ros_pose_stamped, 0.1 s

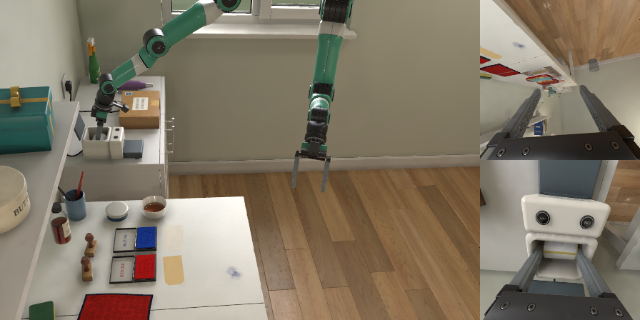R 246 -638 72, 7 -22 -97, 96 29 0, 65. L 534 200 225, 84 0 -54, 0 100 0, 80. Base. Camera 1762 169 1169, -80 -12 -58, -19 98 6
right_pose: {position: {x: 0.2465, y: -0.6377, z: 0.0715}, orientation: {x: 0.591, y: 0.798, z: -0.069, w: 0.095}}
right_gripper: {position: 0.0645}
left_pose: {position: {x: 0.5341, y: 0.1998, z: 0.2246}, orientation: {x: 0.000, y: 0.878, z: 0.000, w: 0.479}}
left_gripper: {position: 0.0800}
base: {forward: 0.0000, left: 0.0000, turn_left: 0.000}

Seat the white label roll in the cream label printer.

right_pose: {position: {x: 0.2465, y: -0.6378, z: 0.0751}, orientation: {x: 0.591, y: 0.798, z: -0.069, w: 0.095}}
left_pose: {position: {x: 0.5341, y: 0.1999, z: 0.2282}, orientation: {x: 0.000, y: 0.878, z: 0.000, w: 0.479}}
base: {forward: 0.0000, left: 0.0001, turn_left: 0.000}
